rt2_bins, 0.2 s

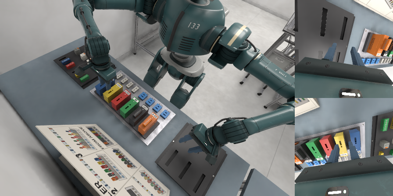R 463 -99 110, 1 0 -100, 0 -100 0, 30. L 408 330 63, 26 -33 -91, 0 -94 34, 46. Base. Camera 689 271 668, -46 -29 -84, -66 74 11

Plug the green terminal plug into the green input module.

0 130 92 128 128 128 128 188 128 128 128 128 128 128 149 128 128 128
